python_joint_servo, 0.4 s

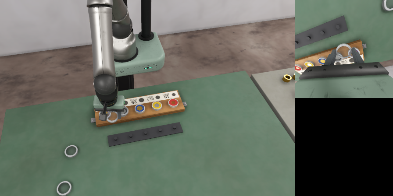R joints 22 25 9 116 -6 47 5, 452 -107 83, -12 2 -99, -23 -97 1, 51. Torso joints 555. Base. Camera 1066 -98 919, -62 14 -77, 22 98 0
arm.servo_j([0.382, 0.428, 0.161, 2.019, -0.106, 0.821, 0.081])
arm.gripper.move(0.051)
torso.move(0.555)
base.move(0.000, 0.000, 0.000)

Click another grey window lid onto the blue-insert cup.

arm.servo_j([0.243, 0.397, 0.222, 2.103, -0.084, 0.874, 0.184])
arm.gripper.move(0.041)
